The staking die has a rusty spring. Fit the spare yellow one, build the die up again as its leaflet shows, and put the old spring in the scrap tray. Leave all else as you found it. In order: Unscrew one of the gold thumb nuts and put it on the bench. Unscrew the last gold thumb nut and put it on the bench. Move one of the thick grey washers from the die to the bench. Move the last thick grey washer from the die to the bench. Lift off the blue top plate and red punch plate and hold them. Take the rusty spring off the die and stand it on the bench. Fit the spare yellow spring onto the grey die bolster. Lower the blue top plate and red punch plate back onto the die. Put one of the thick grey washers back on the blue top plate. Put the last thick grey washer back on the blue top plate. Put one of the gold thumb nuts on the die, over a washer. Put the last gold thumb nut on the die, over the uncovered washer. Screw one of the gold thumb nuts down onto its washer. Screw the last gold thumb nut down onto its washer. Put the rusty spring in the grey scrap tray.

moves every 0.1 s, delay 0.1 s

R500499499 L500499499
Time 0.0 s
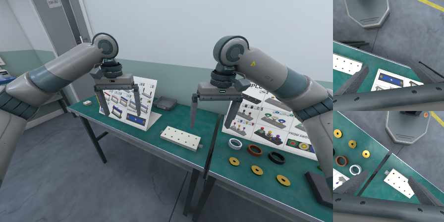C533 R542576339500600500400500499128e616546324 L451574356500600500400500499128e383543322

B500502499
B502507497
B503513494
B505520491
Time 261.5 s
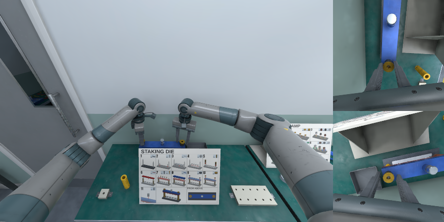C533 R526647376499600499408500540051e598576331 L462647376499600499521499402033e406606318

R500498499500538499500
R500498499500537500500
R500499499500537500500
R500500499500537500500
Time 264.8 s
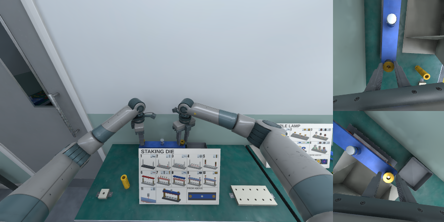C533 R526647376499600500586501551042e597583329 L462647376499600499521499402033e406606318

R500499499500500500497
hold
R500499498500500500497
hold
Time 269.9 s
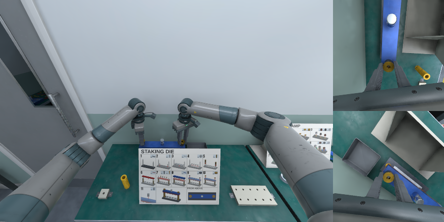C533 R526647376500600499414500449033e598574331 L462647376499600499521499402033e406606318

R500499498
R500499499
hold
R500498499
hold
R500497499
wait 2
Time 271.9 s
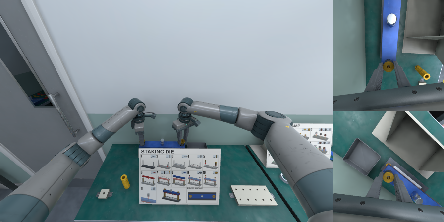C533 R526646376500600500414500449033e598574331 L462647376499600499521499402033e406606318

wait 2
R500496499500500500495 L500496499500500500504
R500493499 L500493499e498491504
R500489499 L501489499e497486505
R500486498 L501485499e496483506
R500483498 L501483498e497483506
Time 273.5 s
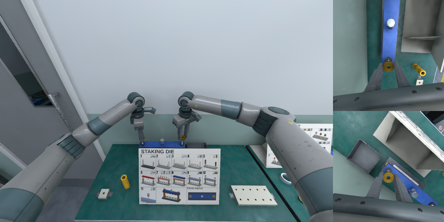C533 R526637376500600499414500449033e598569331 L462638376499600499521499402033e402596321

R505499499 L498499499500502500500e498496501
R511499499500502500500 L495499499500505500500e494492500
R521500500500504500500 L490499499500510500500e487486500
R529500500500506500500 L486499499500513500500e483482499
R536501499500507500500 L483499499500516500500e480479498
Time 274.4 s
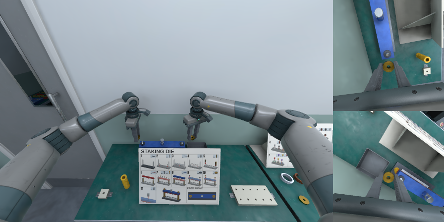C533 R544638376500600500408499460033e614569324 L453638376499600499491499400033e391584319

R543500500500508499500 L480499500501518500500
R543499500500508499500 L480499500501518500500
R543499500500508499500 L480499500500519500500
R542498500501508500500 L480499500500519500500
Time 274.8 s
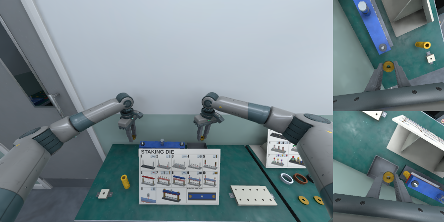C533 R560639377500600499405500469033e623569318 L446639376500600500469500405033e385584316

R542499500501508500500 L480499500500519500500
R542499500500508500500 L480500500500519500500
R542500501500508500500 L481501500500519500500
R541502501500508500500 L482505501500519500500
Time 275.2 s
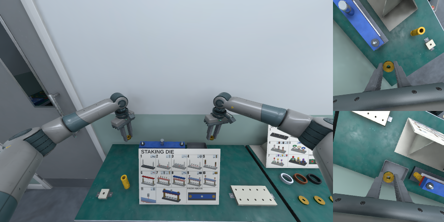C533 R573639378500600500403500478033e630569314 L440639377500600500449500414033e382583314

R539505501500508499500 L482510501501519500500
R536510501500507499500 L482514501501518500500
R534515502501507499500 L482516501500518500500
R530521503501506500500 L483517501500519500500
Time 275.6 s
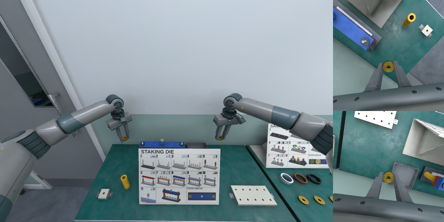C533 R587641379500600500401500487033e635570309 L433643377500600500431500428033e379583312

R528526503501505500500 L484518500500519500500
R526530503500505500500 L483518501500519500500
R524531504500505500500 L482518502500519500500
R519533503 L482519502501519500500
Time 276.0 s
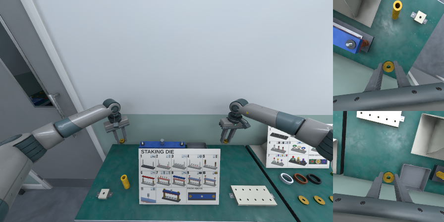C533 R598651381500600500400500495033e638575305 L427650378500600500414500449033e376586309

R513535503501502499500 L485523501501518500500
R507537501501501499500 L488529501501518500500
R503539500 L492536501500517500500
R502540500 L496544501500517500500
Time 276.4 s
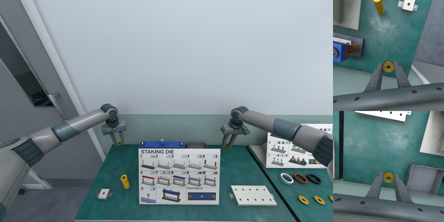C533 R603663382500600500400500497033e637579305 L422658379500600500406500467033e375588307

R501540499 L499550500500516501500
R500538499 L500550500501515501500
R499535498 L500546499501514500500
R499527498 L499536498501511500500
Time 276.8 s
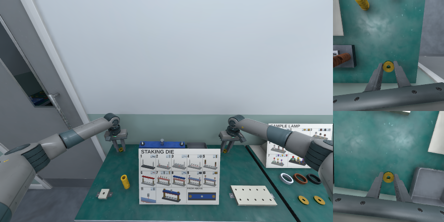C533 R603679382500600500400500498033e634588306 L421677379500600500401500489033e379597306

R500519499 L499525498501508500500
R499510499 L499513498
L500505499
hold
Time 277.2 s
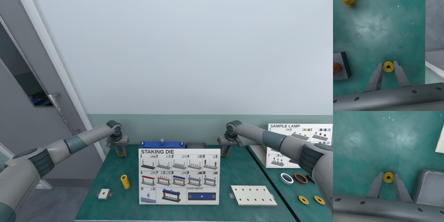C533 R603686382500600500400500498033e632590306 L421686379500600500400500498033e380601306

hold
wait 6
R499499499 L500499498
R499501499 L500501498
R500503498500501501500 L500502498
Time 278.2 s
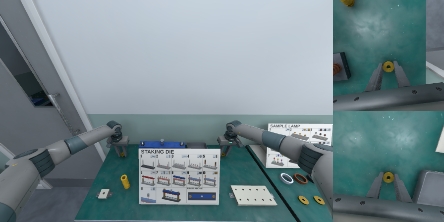C533 R603686382500600500400500498033e632590306 L421686379500600501400500498033e380601306

R500504498 L500503498
R500504498 L500503498499501499500
R500504499 L500504499
R500504499 L500504499
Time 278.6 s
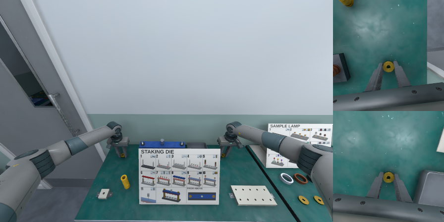C533 R603688382499600500400499499033e632591306 L421688379500600500400500498033e380601306

R500504499 L500504499
R500504499 L500504498
R500498499 L500498499
hold
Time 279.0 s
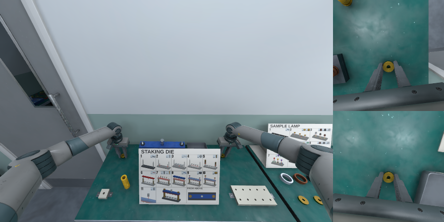C533 R603689382499600500400499498033e632592306 L421690379500600500400500499033e381602306

hold
hold
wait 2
R500499498 L500500499
R500500499500500500514 L500501499500500500514
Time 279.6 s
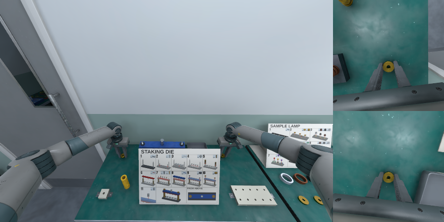C533 R603689382499600500400499498033e632592306 L421689379500600500400500499033e381602306

R500500499500500500513 L500501499500500500513
hold
hold
hold
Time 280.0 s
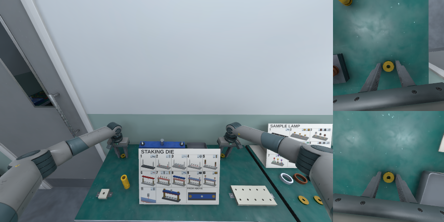C533 R603689382499600500400499498046e632592306 L421689379500600499400500499046e381602306

hold
R500492499 L499493498501501500500
R500483499 L499486498501503500500
R499469500 L499474498500507500500
R499458499 L499466498500510500500
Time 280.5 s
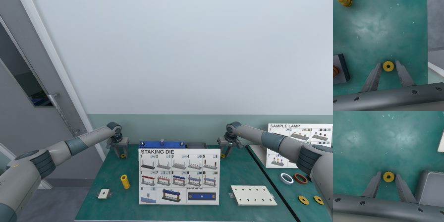C533 R604686382499600500400499499046e633590306 L421687379500600500400500501046e379600305

R498449499500500499500 L500458498500512500500
R498444497 L500454497500512500500
R497442497500501499500 L500452497500513500500
R494443497499503500500 L499453497500513501500
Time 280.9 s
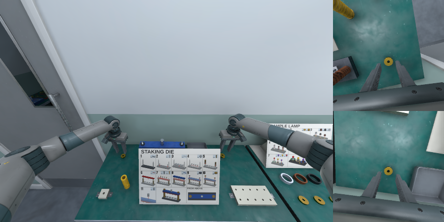C533 R603671382500600501400500498046e636583305 L421674378500600500401500513046e377595306

R487446497499508500500 L502459497500514500500e497478506
R478449496499512500500 L505465498500515500500
R471454495500516500500 L506472497499516500500
R466457495500518500500 L509477497499516500500
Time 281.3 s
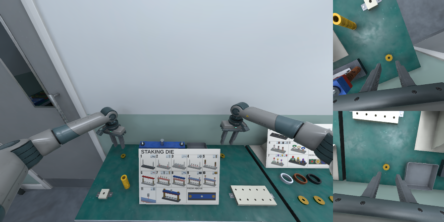C533 R599652381500600500400500507046e638575305 L421660378500600501405500530046e374588306

R464465496500520500500 L510480497500516500500
R464474496499520500500 L511482497500516500500
R465486497499520501500 L510481497500517500500
R466494497500520501503 L510481497500517500500
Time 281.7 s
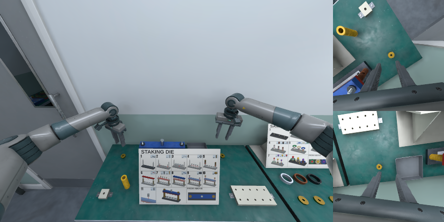C533 R585639380501600500406501533046e634571310 L425652377500600501414500551046e375584308

R466498497500520500500 L510482497500517500500
R465499496500520500496 L511482497500516500500
R465500496500520500500 L511481497500516500500
R465500496500520500495 L511482496500516500500
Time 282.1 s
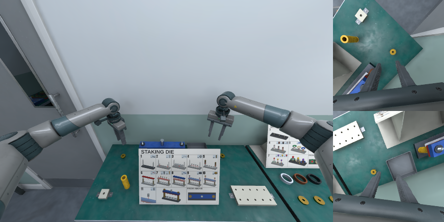C533 R575638379501600500415501553049e630571314 L429646377500600501425500566046e375582309

R466500496500520500505 L511483496500517500500
R466499497500520501500 L512484497500517500500
R466499497500519501500 L516487497500517500500
R467499497500519500500e479500514 L520491497500516500503
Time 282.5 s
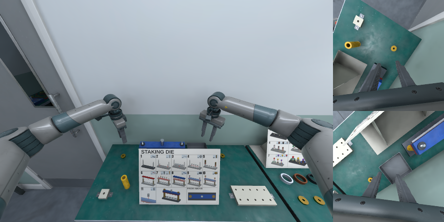C533 R561638378500600500433500574044e622573319 L433640376500600501442499581046e377578312

R466499496501520500500 L524495497500516500500
R465498497501520500500 L527498497500516500495
R465498497500520500500 L528500497500517500500
R465499497500520500503 L529500497500517500500e519498513
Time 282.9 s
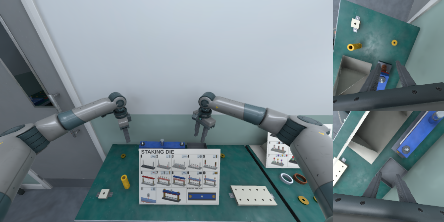C533 R549638377501600500453500588044e614573324 L442638375500600501459500591044e382578315

R467499496500520501500 L529500497500517500500
R467500496500520501496 L530500497500516500500
R467500496500519500500 L530501496500516500500
R467501496500519500500 L529501496500516500503
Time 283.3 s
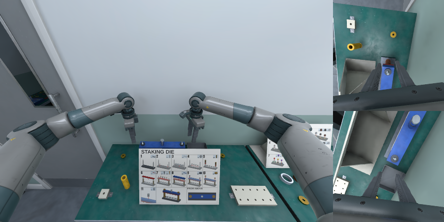C533 R537638376500600500476500597043e606574328 L452638375500600500479500598044e389578319

R470504497501517500500 L525504497500515500500
R475508497501514500500 L521507498500512500495
R484512498501509500500 L513511499500508500500
R492514499500505500503 L507512499
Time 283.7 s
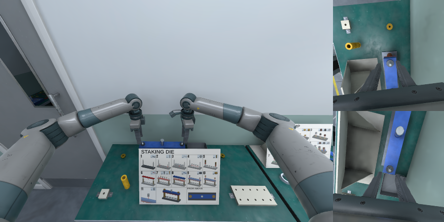C533 R528640375501600500494500600043e600575330 L460640374500600500495500600042e393578322

R498510499 L502509499
R500505499
R501501499500499501496
hold
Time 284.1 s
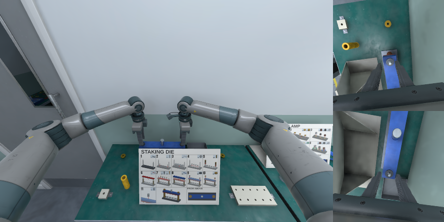C533 R525644375501600500499500600046e598578330 L462644374500600500498500600042e395580322

hold
R500499499501500500500
hold
hold
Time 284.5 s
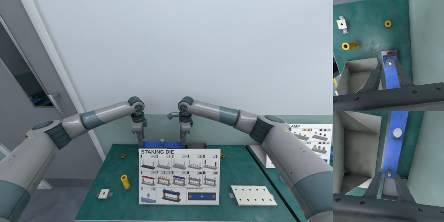C533 R526644375500600500498500600042e598578330 L462644374500600500498500600042e394580322

hold
L500499499
R500500499
R500501499 L500500500
R500503499 L499502500
R500503500 L499504501
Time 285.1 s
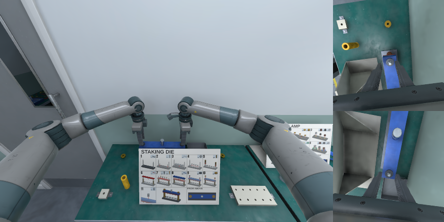C533 R526644375500600500498500600042e598578330 L462644374500600500498500600042e394580322

R500504500 L499504501
R500504500 L499504501
R499505500 L500504501
R499505500 L500505501
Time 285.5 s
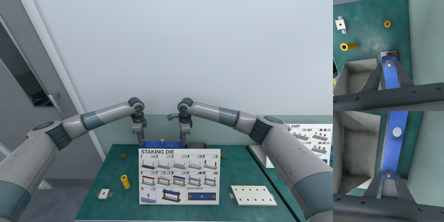C533 R526646376500600500498500600042e598579330 L461646375500600500498500600042e395581322

R499505500 L501505500
R500504499 L500505500
R501504499 L501505499
R501505499 L500505499
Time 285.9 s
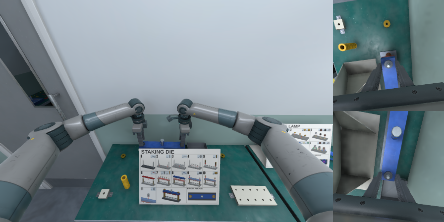C533 R525648376500600500498500600042e597580330 L461647376500600500498500600042e395582322

R501505499 L500505498
R501505499 L500505499
R500504499 L500505499
R500504499 L500504499
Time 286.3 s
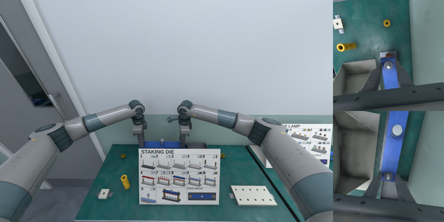C533 R525650376500600500498500600042e597581330 L461650376500600500498500600042e395583322

R500504499 L500504499
R500503499 L500503499
R500502499 L500502499
R500501499 L500501499
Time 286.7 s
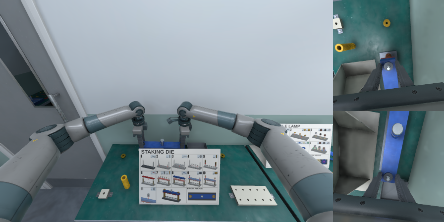C533 R525652376500600500498500600042e597582330 L461652376500600500498500600042e395584322

hold
R500499499 L500499499
hold
hold
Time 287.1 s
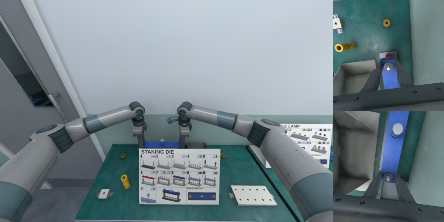C533 R525652376500600500498500600042e597582330 L461652376500600500498500600042e395585322

hold
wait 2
R500499498500501500496 L500499499500500500496
hold
R501499498500500500496 L501499499500500500496
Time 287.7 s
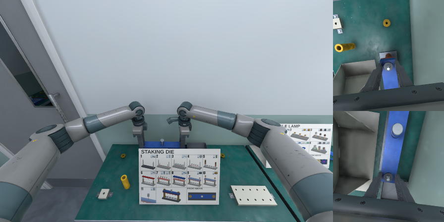C533 R525652376500600500499500600038e597582330 L461652376500600500498500600038e395584322

hold
R500499499500500500496 L501499498500500500496
R500499499
R500499499500500500496 L500499499501500500496
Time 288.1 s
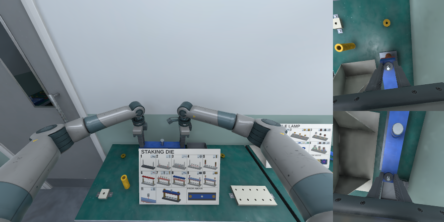C533 R525652376500600500499500600032e597582330 L461652376500600500498500600032e395585322

hold
R500499499500500500496 L500499499500500500496
hold
hold
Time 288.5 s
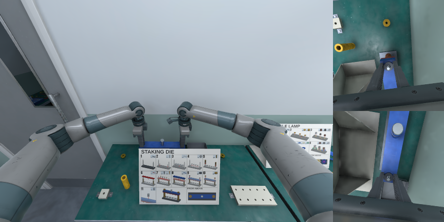C533 R525652376500600500499500600029e597582330 L461652376500600500498500600029e395585322

hold
R500497499 L500498499
R500495498 L501496499
R500493498 L500494499
R500492498 L500492498
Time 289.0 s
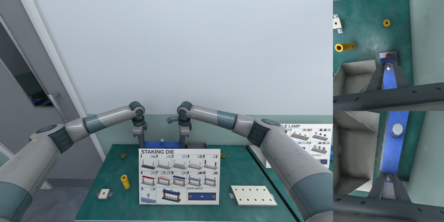C533 R525651376500600500499500600029e597582330 L461651376500600500498500600029e395584322

R500490499 L500490498
R500488499 L500488498
R500487498 L500487499
R500487498 L500486499
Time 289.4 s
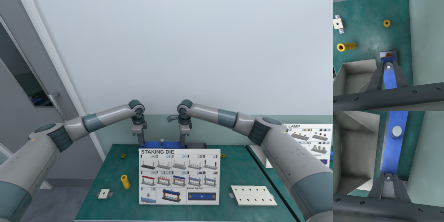C533 R525648376500600500499500600029e597580330 L461648376500600500498500600029e395583322

R500487498 L500487499
R500488498 L501489499
L500493499
R500496499
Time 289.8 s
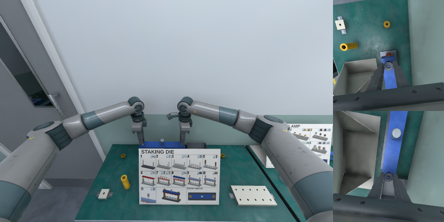C533 R525644375500600500499500600029e598578331 L461644376500600500498500600029e395581322

L500498499
hold
hold
hold
hold
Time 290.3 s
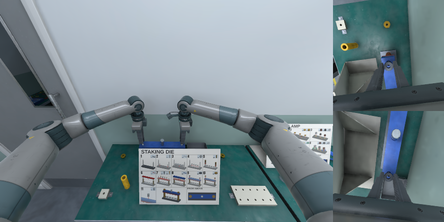C533 R525643376500600500499500600029e598577331 L461643376500600500498500600029e395581322

hold
R501500498
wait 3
R504493500 L498495499
R510489501 L495492499
